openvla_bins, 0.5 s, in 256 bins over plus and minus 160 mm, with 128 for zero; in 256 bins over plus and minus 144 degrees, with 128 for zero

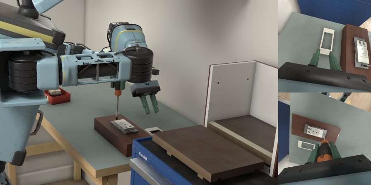R -81 -27 1771, -5 95 32, -86 -20 47, 33. L 52 72 1875, 27 92 -29, -87 11 -48, 30. Base. Camera 728, 5 -95 -31

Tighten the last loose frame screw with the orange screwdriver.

128 131 129 128 120 125 0 128 128 128 128 128 128 69 128 128 128
